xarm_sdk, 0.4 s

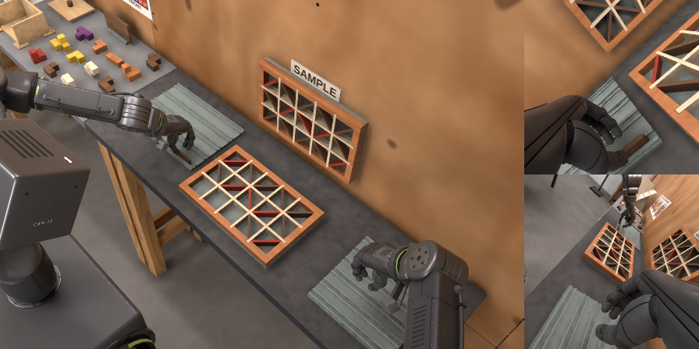R 500 -252 130, 0 0 -100, 17 99 0, 14, tips 13 26 104, 20 53 105, 5 53 105, -9 33 55, -17 33 50. L 507 312 44, 0 0 -100, -100 -3 0, 15, tips 13 -25 104, 20 -53 105, 5 -53 105, -9 -33 55, -18 -33 50. Base. Camera 41 -435 995, 45 45 -78, 71 -70 0
right.set_servo_cartesian([499.6, -252.3, 130.5, 179.9, -0.2, 170.2])
right.set_gripper_position(147)
right.move_thumb(13.0, 26.2, 104.4)
right.move_index(19.5, 52.6, 105.0)
right.move_middle(5.3, 52.8, 104.8)
right.move_ring(-8.5, 33.4, 55.2)
right.move_little(-17.4, 32.8, 50.0)
left.set_servo_cartesian([506.6, 312.4, 43.7, -179.8, -0.1, -88.3])
left.set_gripper_position(161)
left.move_thumb(12.9, -25.4, 104.5)
left.move_index(20.2, -53.1, 105.0)
left.move_middle(5.2, -53.3, 105.2)
left.move_ring(-8.6, -33.5, 55.5)
left.move_little(-18.3, -32.7, 49.9)
base.move(0.0, 0.0, 0.0)

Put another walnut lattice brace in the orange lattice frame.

right.set_servo_cartesian([499.6, -252.2, 130.5, 179.9, -0.2, 170.2])
right.set_gripper_position(150)
right.move_thumb(13.1, 26.0, 104.5)
right.move_index(19.1, 52.4, 105.0)
right.move_ring(-8.6, 33.5, 54.8)
right.move_little(-17.7, 32.8, 50.3)
left.set_servo_cartesian([504.1, 313.3, 27.7, -179.8, 0.0, -88.4])
left.set_gripper_position(158)
left.move_thumb(13.3, -24.7, 103.9)
left.move_index(20.2, -53.0, 105.0)
left.move_middle(5.4, -53.6, 105.5)
left.move_ring(-8.7, -33.4, 55.5)
left.move_little(-18.0, -32.7, 49.9)
base.move(0.0, 0.1, 0.0)
